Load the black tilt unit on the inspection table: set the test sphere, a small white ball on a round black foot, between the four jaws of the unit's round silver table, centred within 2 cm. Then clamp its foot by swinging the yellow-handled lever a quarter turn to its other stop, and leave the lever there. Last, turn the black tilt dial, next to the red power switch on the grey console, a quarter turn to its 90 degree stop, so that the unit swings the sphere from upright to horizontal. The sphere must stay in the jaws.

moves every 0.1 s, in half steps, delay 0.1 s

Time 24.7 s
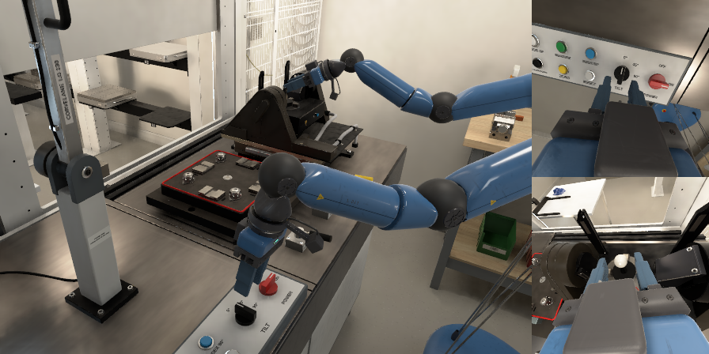C529 R522601585415547525528500596049e640601543 L495637382478597495547515587033e584601401

R536484487
R538490485500500498500
R539498481499502496500
R540504476499502494500
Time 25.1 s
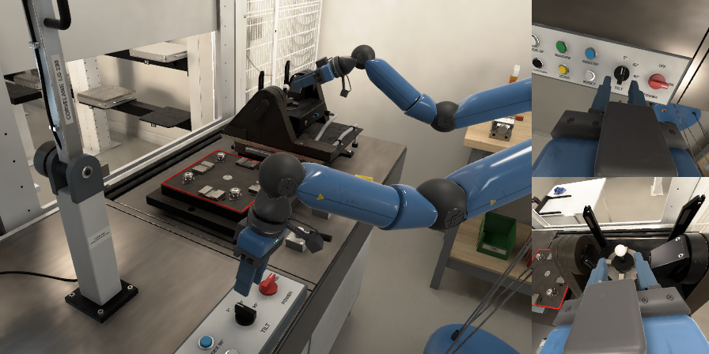C529 R530598582416547525528500596049e644608542 L495637382478597495547515587033e584601401

R543508471496502491500
R544512467496502491500
R544516461498504490500
R545520456498504490500
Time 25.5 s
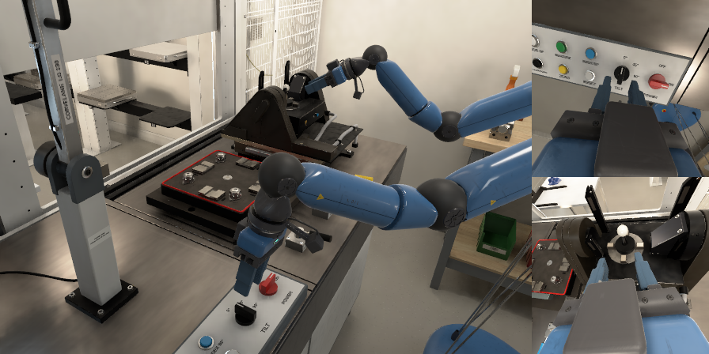C529 R540600576419553526530500595049e647615539 L495637382478597495547515587033e584601401

R545526454496504491500
R546532452495504489500
R546536450497504488500
R545538448495502489500
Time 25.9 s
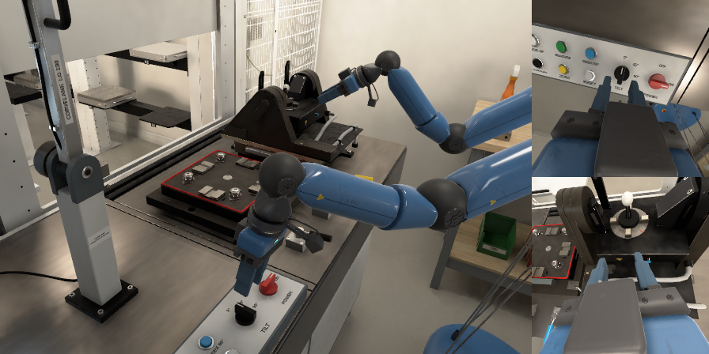C529 R550606565424560527533500594049e651623533 L495637382478597495547515587033e584601401

R543536449495504489500
R543536449497504488500
R544536451497504488500
R544534451497504488500
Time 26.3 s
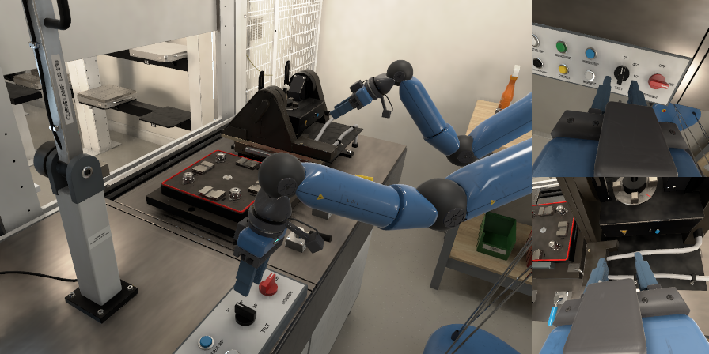C529 R560614554430566527536500593049e657630527 L495637382478597495547515587033e584601401

R543532449497504488500
R545530446499506488500
R543528440501508487500
R542524434501508487500
